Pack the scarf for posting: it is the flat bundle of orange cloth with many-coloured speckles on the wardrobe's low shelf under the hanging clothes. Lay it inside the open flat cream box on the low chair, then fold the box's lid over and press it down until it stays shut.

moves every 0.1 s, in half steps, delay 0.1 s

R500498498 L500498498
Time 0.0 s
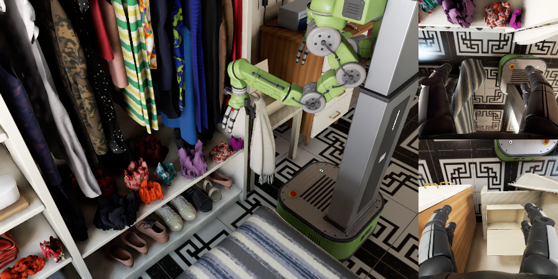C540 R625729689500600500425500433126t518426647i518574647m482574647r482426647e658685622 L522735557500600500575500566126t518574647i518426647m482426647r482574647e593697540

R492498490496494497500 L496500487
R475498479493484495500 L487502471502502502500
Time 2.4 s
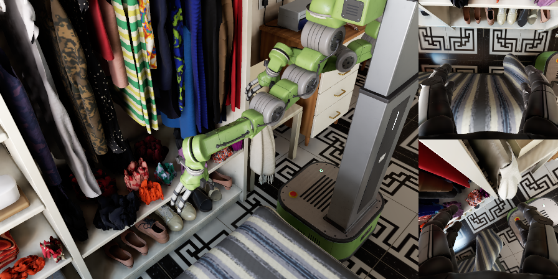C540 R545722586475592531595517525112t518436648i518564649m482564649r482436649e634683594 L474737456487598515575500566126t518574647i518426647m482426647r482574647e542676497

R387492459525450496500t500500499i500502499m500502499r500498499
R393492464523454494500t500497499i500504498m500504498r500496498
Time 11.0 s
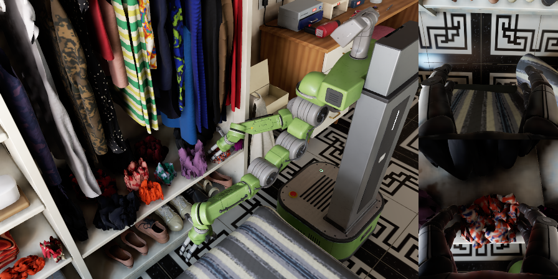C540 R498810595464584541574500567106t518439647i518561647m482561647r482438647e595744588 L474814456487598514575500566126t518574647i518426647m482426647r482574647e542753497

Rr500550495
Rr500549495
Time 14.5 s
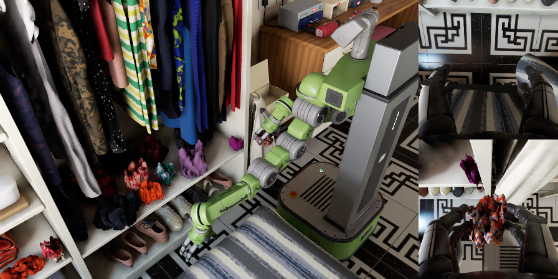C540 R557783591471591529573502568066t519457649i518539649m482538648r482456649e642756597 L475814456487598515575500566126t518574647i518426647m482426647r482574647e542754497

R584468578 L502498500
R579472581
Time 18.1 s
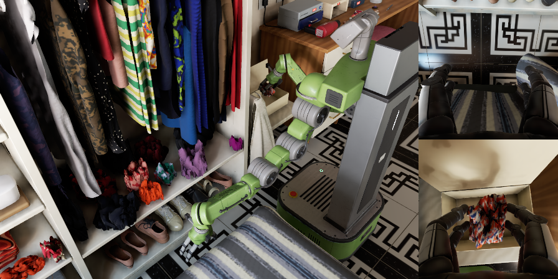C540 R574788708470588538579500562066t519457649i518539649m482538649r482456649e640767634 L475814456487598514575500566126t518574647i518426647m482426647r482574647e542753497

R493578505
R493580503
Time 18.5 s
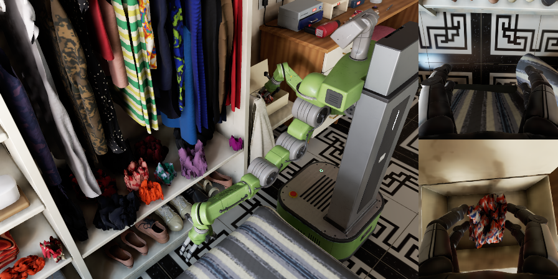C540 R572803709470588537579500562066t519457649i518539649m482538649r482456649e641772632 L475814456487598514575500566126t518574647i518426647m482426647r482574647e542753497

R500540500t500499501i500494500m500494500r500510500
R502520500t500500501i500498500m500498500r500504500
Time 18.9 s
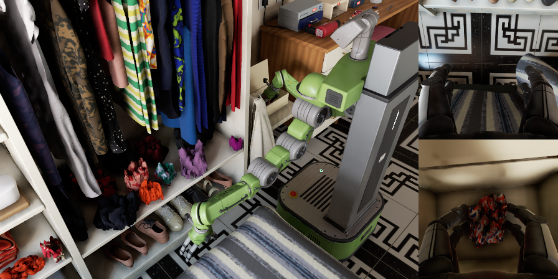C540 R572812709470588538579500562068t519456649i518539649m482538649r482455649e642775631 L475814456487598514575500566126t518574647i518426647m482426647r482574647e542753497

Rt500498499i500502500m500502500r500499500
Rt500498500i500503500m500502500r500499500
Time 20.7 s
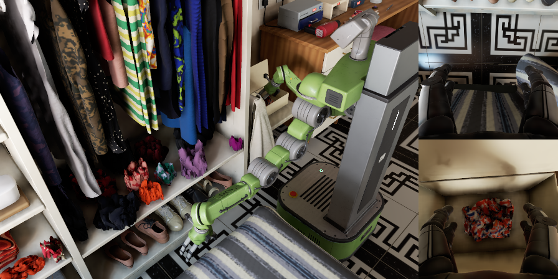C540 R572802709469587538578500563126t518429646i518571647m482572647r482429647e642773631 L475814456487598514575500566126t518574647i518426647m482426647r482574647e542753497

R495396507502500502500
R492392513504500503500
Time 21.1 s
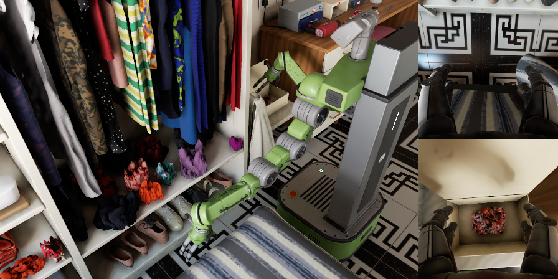C540 R570780711468586540578500563126t518429646i518571647m482572647r482429647e638765636 L475814456487598514575500566126t518574647i518426647m482426647r482574647e542753497

R487388516504500503500
R484388520505500505500
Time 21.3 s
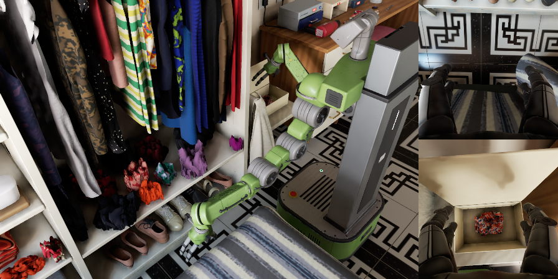C540 R569769713467585541578500563126t518429646i518571647m482572647r482429647e635759639 L474814456487598514575500566126t518574647i518426647m482426647r482574647e542753497

R477394526
R462418544504502503500
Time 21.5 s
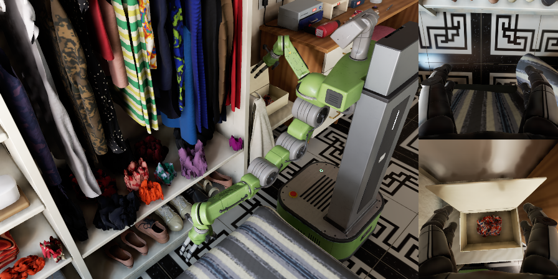C540 R567757715465584543578500563126t518429646i518571647m482572647r482429647e632752642 L475814456487598514575500566126t518574647i518426647m482426647r482574647e542753497

R446444563
R436478576502500502500
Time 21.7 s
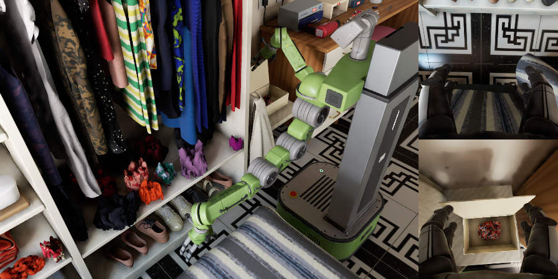C540 R562749720466583543578500562126t518429646i518571647m482572647r482429647e627745647 L475814456487598514575500566126t518574647i518426647m482426647r482574647e542753497

R433500577
R446530563
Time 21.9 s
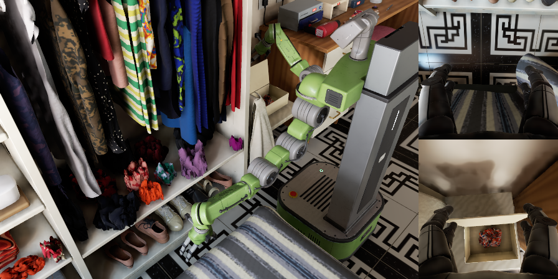C540 R555748728466583543578500562126t518429646i518571647m482572647r482429647e622738653 L474814456487598514575500566126t518574647i518426647m482426647r482574647e542753497

R464550542
R479558525
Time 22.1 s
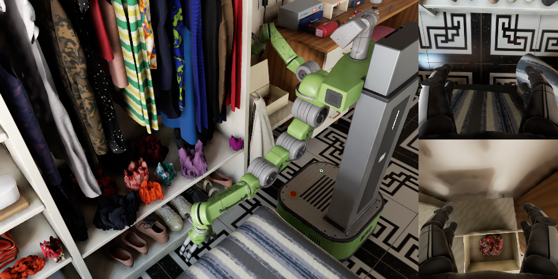C540 R549751734466584543578500562126t518429646i518571647m482572647r482429647e618734657 L474814456487598514575500566126t518574647i518426647m482426647r482574647e542753497

R489550514
R497530508
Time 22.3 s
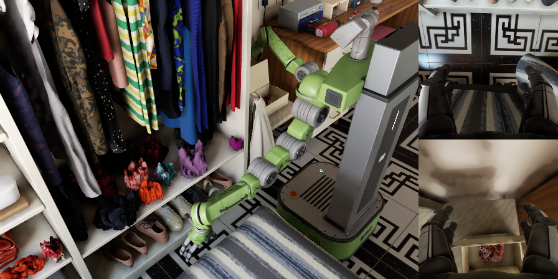C540 R547757737466583543578500562126t518429646i518571647m482572647r482429647e617735658 L475814456487598514575500566126t518574647i518426647m482426647r482574647e542753497

R500512502
hold
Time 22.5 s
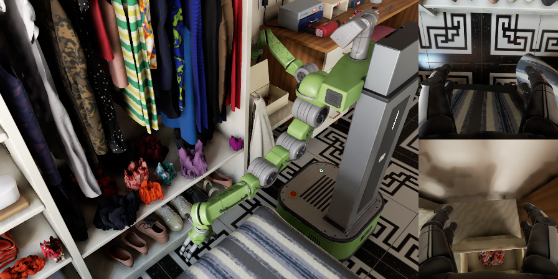C540 R547760737465583544578500562126t518429646i518571647m482572647r482429647e617737658 L475814456487598514575500566126t518574647i518426647m482426647r482574647e542753497

hold
R517502485500498500500
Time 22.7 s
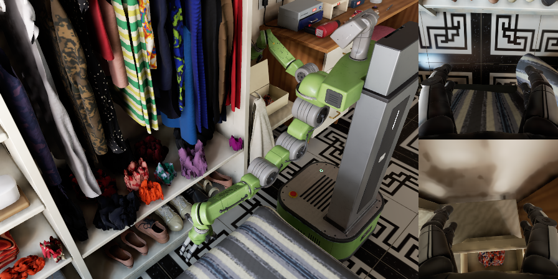C540 R547760737465583544578500562126t518429646i518571647m482572647r482429647e617738658 L475814456487598514575500566126t518574647i518426647m482426647r482574647e542753497

R532504467498498498500
R550506450495498495500
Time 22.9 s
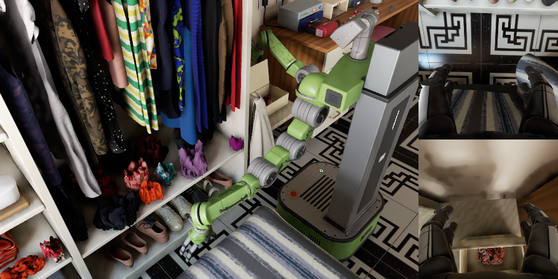C540 R549760735465583544578500563126t518429646i518571647m482571647r482429647e618739657 L474814456487598514575500566126t518574647i518426647m482426647r482574647e542753497

R560506438493498495500
R568510429489500492500
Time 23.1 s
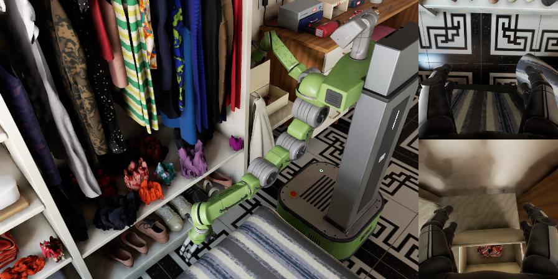C540 R554761729466584542577500564126t518429646i518571647m482571647r482429647e621743654 L475814456487598514575500566126t518574647i518426647m482426647r482574647e542753497

R566514427486500489500m500499500
R563524430484500487500
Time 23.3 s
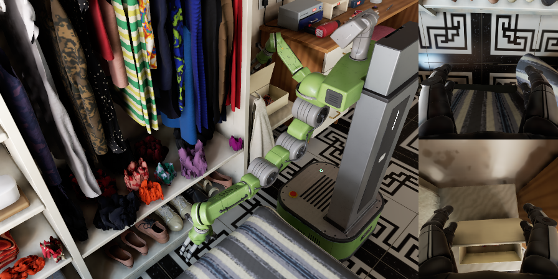C540 R561762722468586539577500564126t518429646i518571647m482571647r482429647e625747650 L475814456487598515575500566126t518574647i518426647m482426647r482574647e542753497

R561538434482500487500
R556552439482500487500
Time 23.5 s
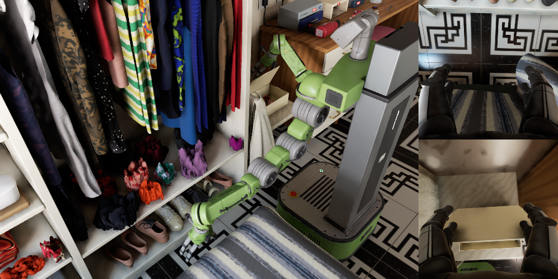C540 R567765714471589535577500564126t518429646i518571647m482570647r482429647e629749646 L475814456487598515575500566126t518574647i518426647m482426647r482574647e542753497

R551564444484500487500m500501500
R545576453484500485500
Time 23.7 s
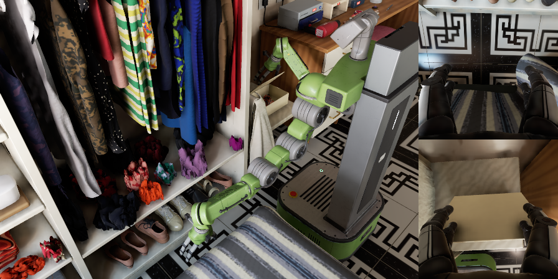C540 R573771708475592530577500564126t518429646i518571647m482570647r482429647e633752642 L475814456487598514575500566126t518574647i518426647m482426647r482574647e542753497

R537582462484500487500
R527582472486500489500
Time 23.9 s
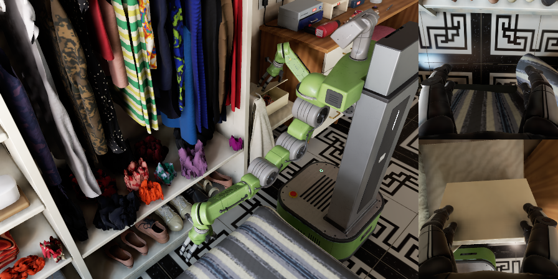C540 R577779703480595525577500564126t518429646i518571647m482571647r482429647e636755639 L475814456487598514575500566126t518574647i518426647m482426647r482574647e542753497

R518576481489498492500
R510558490495496495500
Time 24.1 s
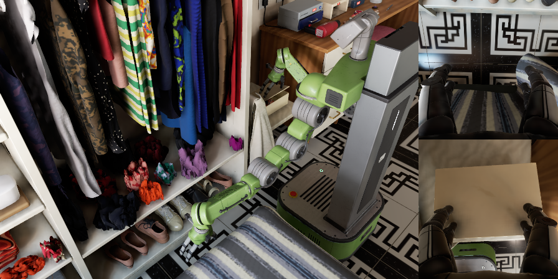C540 R580787701483596521577500564126t518429646i518571647m482571647r482429647e638759637 L475814456487598514575500566126t518574647i518426647m482426647r482574647e542753497

R507544493498496498500
R505522497
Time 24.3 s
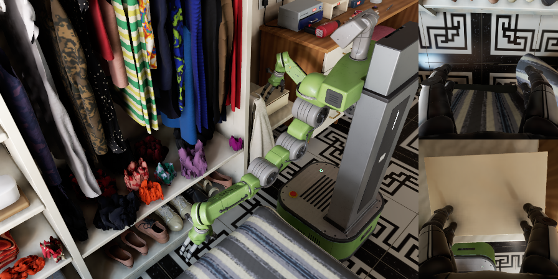C540 R581793700484597519575500566126t518429646i518571647m482571647r482429647e639761636 L474814456487598514575500566126t518574647i518426647m482426647r482574647e542753497

R502508498500498500500
Rr500502500
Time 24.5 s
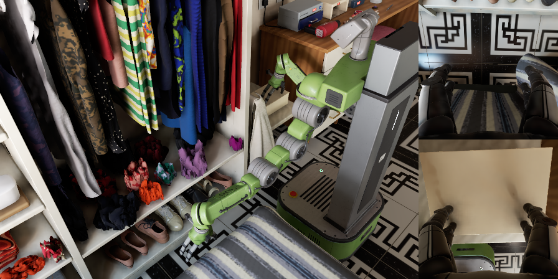C540 R581795699484597519575500566126t518429646i518571647m482572647r482428646e639763635 L475814456487598514575500566126t518574647i518426647m482426647r482574647e542753497

Rm500499500
hold
R502508500
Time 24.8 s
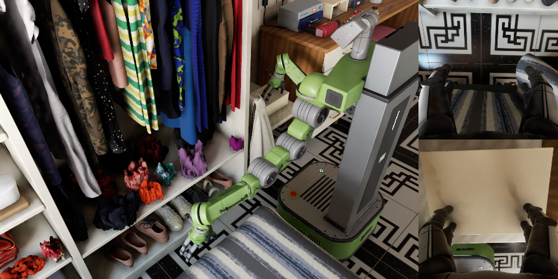C540 R581795699484597519575500566126t518429646i518571647m482572646r482427646e639763635 L475814456487598514575500566126t518574647i518426647m482426647r482574647e542753497

R502510500498500500500r500503501
Rm500498501
Rr500504502
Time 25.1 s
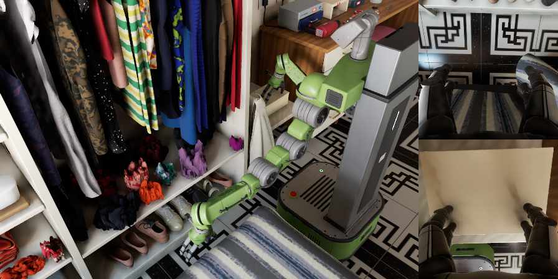C540 R581795699484597518575500566126t518429646i518571647m482572646r482427646e639762635 L475814456487598515575500566126t518574647i518426647m482426647r482574647e542753497

Rm500497501
hold
R502508500
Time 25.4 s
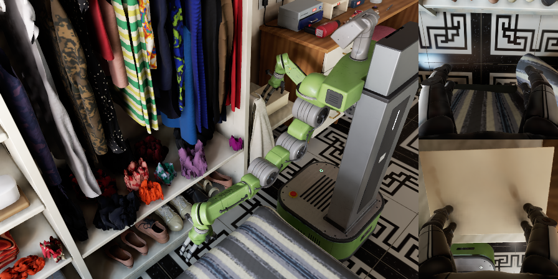C540 R581795699484597518575500566126t518429646i518571647m482572646r482428646e639762635 L475814456487598515575500566126t518574647i518426647m482426647r482574647e542753497

R502494500m500496501r500505502
R504474499
R507442495504500503500m500498501
